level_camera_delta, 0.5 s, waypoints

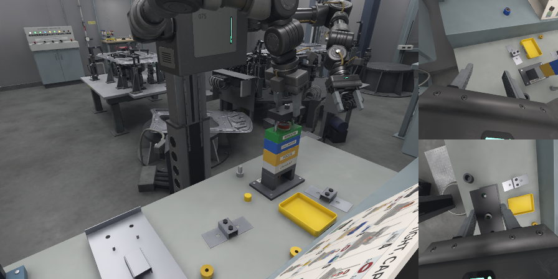R 228 258 707, 21 97 15, 59 0 -81, 52. L 498 310 854, 9 70 -71, -99 0 -13, 66. Base. Camera 528, -1 45 89, 100 2 0

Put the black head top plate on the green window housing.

R500506500500501500490 L500500500500500500500 B500500500
